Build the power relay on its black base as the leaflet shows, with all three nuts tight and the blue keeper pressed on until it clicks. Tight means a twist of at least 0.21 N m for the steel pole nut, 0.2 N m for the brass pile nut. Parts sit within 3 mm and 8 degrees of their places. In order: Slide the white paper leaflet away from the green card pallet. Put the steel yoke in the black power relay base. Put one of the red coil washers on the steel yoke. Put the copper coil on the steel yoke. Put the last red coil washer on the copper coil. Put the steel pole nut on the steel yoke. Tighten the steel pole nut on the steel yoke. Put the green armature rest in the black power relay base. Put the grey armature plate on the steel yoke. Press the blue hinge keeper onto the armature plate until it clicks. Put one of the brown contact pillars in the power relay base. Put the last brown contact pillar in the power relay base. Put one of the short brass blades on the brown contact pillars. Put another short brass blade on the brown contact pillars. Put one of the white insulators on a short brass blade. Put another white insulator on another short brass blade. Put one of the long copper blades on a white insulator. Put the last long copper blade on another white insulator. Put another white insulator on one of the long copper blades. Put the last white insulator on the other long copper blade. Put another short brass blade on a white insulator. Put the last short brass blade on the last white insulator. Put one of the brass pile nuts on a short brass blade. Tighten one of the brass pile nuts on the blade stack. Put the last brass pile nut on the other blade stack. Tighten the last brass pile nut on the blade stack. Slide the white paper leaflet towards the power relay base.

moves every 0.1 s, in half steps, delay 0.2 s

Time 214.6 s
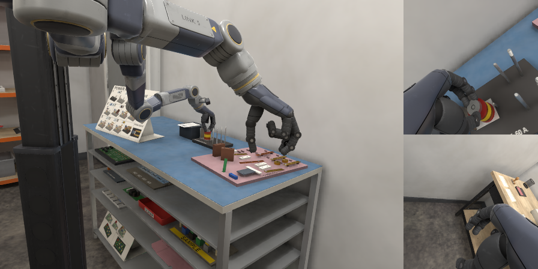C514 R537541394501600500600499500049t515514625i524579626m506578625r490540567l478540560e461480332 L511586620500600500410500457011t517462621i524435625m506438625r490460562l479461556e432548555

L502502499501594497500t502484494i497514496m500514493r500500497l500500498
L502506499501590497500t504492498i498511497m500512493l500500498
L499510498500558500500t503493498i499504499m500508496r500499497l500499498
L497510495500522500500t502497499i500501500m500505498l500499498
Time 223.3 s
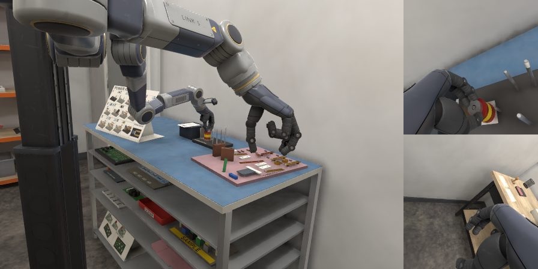C514 R537541394501600500600499500049t515514625i524579626m506578625r490540567l478540560e461480332 L511586620501600501442501419017t520468624i524435625m505437625r490458557l477460552e435552550

L501500497502528499500l501499499
L501500497501518497500t495470487
Lt494471487i498517494
L501500497500502500500
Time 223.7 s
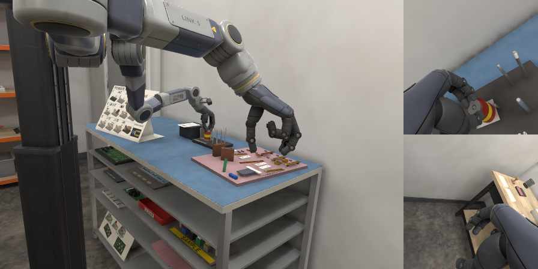C514 R537541394501600500600499500049t515514625i524579626m506578625r490540567l478540560e461480332 L511586620501600501429502430016t522468624i523434625m504439625r490457556l478458551e433551552

Lt492471487
hold
hold
L501500497500506500500t491471487
L501500497500510500500
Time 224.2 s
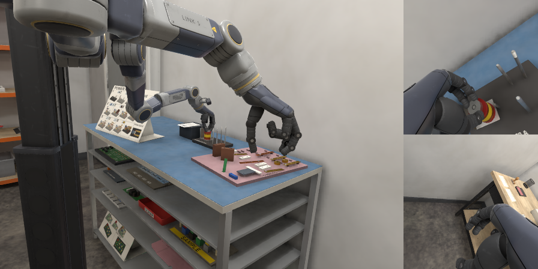C514 R537541394501600500600499500049t515514625i524579626m506578625r490540567l478540560e461480332 L511586620501600501428502430016t521468624i524435625m504439625r490457556l477458551e433551552

L501500497500512500500t498469486i498518494m501514493
L500498500500512500500t502474489i498513496m501513494
Lt504473489i498514496
Lt503472487i497515495m501514493l501500500
